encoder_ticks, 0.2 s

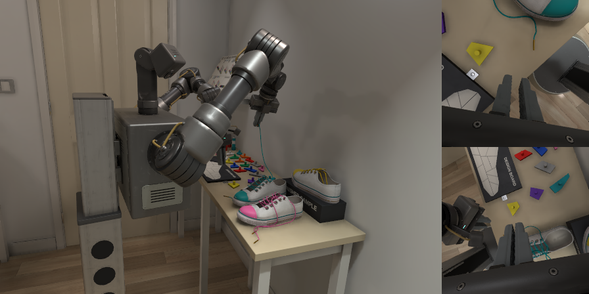R joints 140 -1 -128 81 -18 53 -48, 528 81 316, -1 43 -90, 95 -27 -14, 2. L joints 124 29 -108 133 -61 16 131, 402 148 136, 5 -15 -99, -91 -42 2, 12. Torso joints 609. Base. Camera -154 -898 507, 45 86 -25, 89 -46 4
3643,2038,596,2965,1843,2652,1499,2,3462,2379,817,3566,1353,2234,3539,12,609,0,0,2048

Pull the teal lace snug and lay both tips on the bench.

3621,2016,585,3032,1897,2569,1385,0,3505,2515,810,3498,1349,2326,3263,52,609,0,0,2048
